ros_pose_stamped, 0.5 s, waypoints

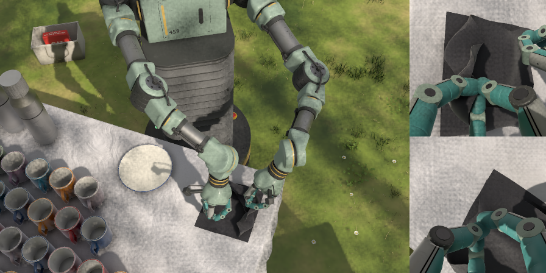R 678 -12 51, 33 -19 -92, -80 46 -38, 2, tips 0 7 142, 9 2 143, -10 4 143. L 658 112 67, 19 -52 -84, 12 -83 54, 0, tips 0 5 147, 5 -3 143, -10 -6 146. Camera 1193 -54 1278, -56 4 -83, 15 99 -5
right_pose: {position: {x: 0.6781, y: -0.0117, z: 0.0508}, orientation: {x: -0.492, y: 0.848, z: -0.170, w: 0.097}}
right_gripper: {position: 0.0017}
right_thumb: {thumb_x: 0.0000, thumb_y: 0.0065, thumb_z: 0.1418}
right_index: {index_x: 0.0092, index_y: 0.0025, index_z: 0.1433}
right_middle: {middle_x: -0.0098, middle_y: 0.0038, middle_z: 0.1426}
left_pose: {position: {x: 0.6576, y: 0.1123, z: 0.0666}, orientation: {x: 0.955, y: 0.085, z: 0.073, w: 0.276}}
left_gripper: {position: 0.0000}
left_thumb: {thumb_x: 0.0000, thumb_y: 0.0045, thumb_z: 0.1465}
left_index: {index_x: 0.0049, index_y: -0.0025, index_z: 0.1427}
left_middle: {middle_x: -0.0103, middle_y: -0.0060, middle_z: 0.1456}

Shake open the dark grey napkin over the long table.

right_pose: {position: {x: 0.6728, y: -0.0121, z: 0.0601}, orientation: {x: -0.492, y: 0.849, z: -0.169, w: 0.094}}
right_gripper: {position: 0.0000}
right_thumb: {thumb_x: 0.0000, thumb_y: -0.0035, thumb_z: 0.1469}
right_index: {index_x: 0.0080, index_y: 0.0044, index_z: 0.1471}
right_middle: {middle_x: -0.0085, middle_y: 0.0049, middle_z: 0.1469}
left_pose: {position: {x: 0.6577, y: 0.1123, z: 0.0662}, orientation: {x: 0.955, y: 0.085, z: 0.073, w: 0.276}}
left_gripper: {position: 0.0318}
left_thumb: {thumb_x: 0.0000, thumb_y: -0.0229, thumb_z: 0.1260}
left_index: {index_x: -0.0201, index_y: 0.0113, index_z: 0.1207}
left_middle: {middle_x: 0.0226, middle_y: 0.0133, middle_z: 0.1175}
